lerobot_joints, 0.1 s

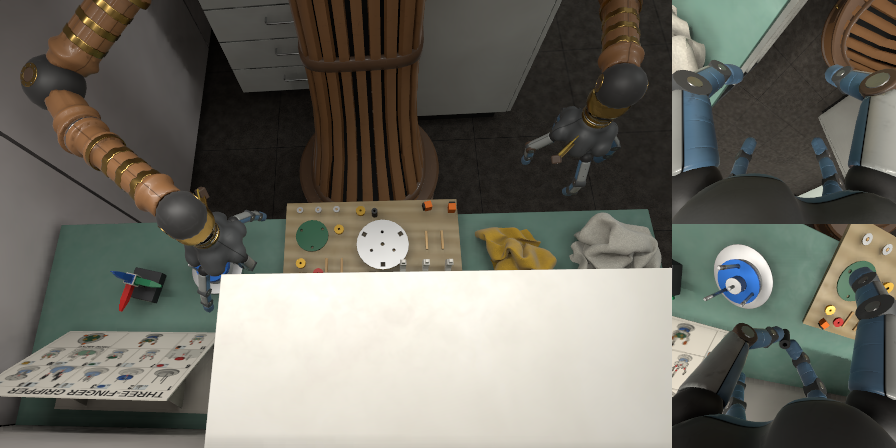R joints 61 68 -96 112 67 -92 -12, 607 -280 186, 1 1 -100, 44 90 1, 10, tips 0 -14 179, 116 0 177, 0 16 178, -119 0 176. L joints -59 -55 67 130 50 -97 104, 340 500 109, 0 0 -100, -1 -100 0, 150, tips 0 85 179, 85 0 179, 0 -84 179, -84 0 179. Torso joints 499. Base. Camera 861 50 1125, -33 -10 -94, -1 99 -10
{"right_j1.pos": 61.1, "right_j2.pos": 68.4, "right_j3.pos": -96.3, "right_j4.pos": 112.2, "right_j5.pos": 67.4, "right_j6.pos": -91.9, "right_j7.pos": -11.9, "right_grip.pos": 5, "right_thumb_x.pos": 0.0, "right_thumb_y.pos": -13.8, "right_thumb_z.pos": 178.5, "right_index_x.pos": 115.8, "right_index_y.pos": 0.0, "right_index_z.pos": 177.2, "right_middle_x.pos": 0.2, "right_middle_y.pos": 15.5, "right_middle_z.pos": 178.1, "right_ring_x.pos": -118.5, "right_ring_y.pos": 0.0, "right_ring_z.pos": 176.4, "left_j1.pos": -59.1, "left_j2.pos": -55.3, "left_j3.pos": 67.1, "left_j4.pos": 130.2, "left_j5.pos": 49.7, "left_j6.pos": -96.9, "left_j7.pos": 103.5, "left_grip.pos": 77, "left_thumb_x.pos": 0.0, "left_thumb_y.pos": 84.9, "left_thumb_z.pos": 179.1, "left_index_x.pos": 84.6, "left_index_y.pos": 0.4, "left_index_z.pos": 179.2, "left_middle_x.pos": 0.1, "left_middle_y.pos": -84.4, "left_middle_z.pos": 179.4, "left_ring_x.pos": -84.4, "left_ring_y.pos": 0.0, "left_ring_z.pos": 179.2, "t1.pos": 498.7, "forward.pos": 0.0, "left.pos": 0.0, "turn_left.pos": 0.0}

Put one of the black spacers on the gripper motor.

{"right_j1.pos": 65.8, "right_j2.pos": 69.7, "right_j3.pos": -96.5, "right_j4.pos": 111.2, "right_j5.pos": 68.5, "right_j6.pos": -91.2, "right_j7.pos": -17.4, "right_grip.pos": 0, "right_thumb_x.pos": 0.0, "right_thumb_y.pos": -5.5, "right_thumb_z.pos": 174.1, "right_index_x.pos": 116.2, "right_index_y.pos": 0.0, "right_index_z.pos": 177.0, "right_middle_x.pos": 0.2, "right_middle_y.pos": 2.6, "right_middle_z.pos": 170.9, "right_ring_x.pos": -118.2, "right_ring_y.pos": 0.0, "right_ring_z.pos": 176.6, "left_j1.pos": -59.1, "left_j2.pos": -55.3, "left_j3.pos": 67.2, "left_j4.pos": 130.3, "left_j5.pos": 49.8, "left_j6.pos": -97.0, "left_j7.pos": 103.6, "left_grip.pos": 77, "left_thumb_x.pos": 0.0, "left_thumb_y.pos": 85.1, "left_thumb_z.pos": 179.1, "left_index_x.pos": 84.5, "left_index_y.pos": 0.3, "left_index_z.pos": 179.2, "left_middle_x.pos": 0.1, "left_middle_y.pos": -84.7, "left_middle_z.pos": 179.4, "left_ring_x.pos": -84.7, "left_ring_y.pos": 0.0, "left_ring_z.pos": 179.2, "t1.pos": 497.6, "forward.pos": 0.0, "left.pos": 0.0, "turn_left.pos": 0.0}
